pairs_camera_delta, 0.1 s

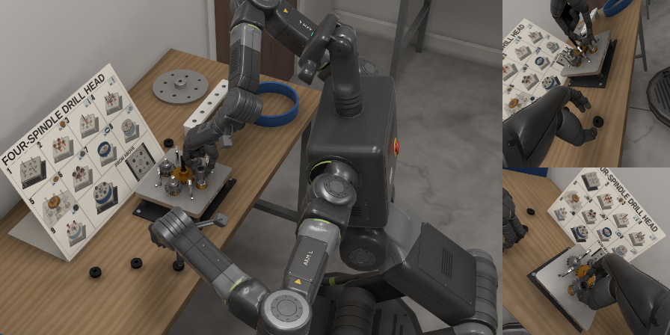R -123 0 1846, 1 73 68, -98 -12 14, 10, tips 15 30 124, 15 66 125, 7 45 63, -10 43 56, -22 41 51. L -170 194 1735, 0 73 69, 29 66 -70, 39, tips 15 -20 125, 24 -74 126, 6 -74 126, -10 -40 66, -21 -39 59. Camera 1391, 0 -73 -68

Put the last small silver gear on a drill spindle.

R: position x=+0 y=+3 z=+4 grip=-10 thumb thumb_x=+1 thumb_y=+11 thumb_z=-3 index index_x=+1 index_y=-10 index_z=-3 middle middle_x=+0 middle_y=+0 middle_z=+0 ring ring_x=+0 ring_y=+0 ring_z=+0 little little_x=+0 little_y=+0 little_z=+0 | L: position x=+0 y=+0 z=+0 grip=-1 thumb thumb_x=+0 thumb_y=+0 thumb_z=+0 index index_x=+0 index_y=+0 index_z=+0 middle middle_x=+0 middle_y=+0 middle_z=+0 ring ring_x=+0 ring_y=+0 ring_z=+0 little little_x=+0 little_y=+0 little_z=+0
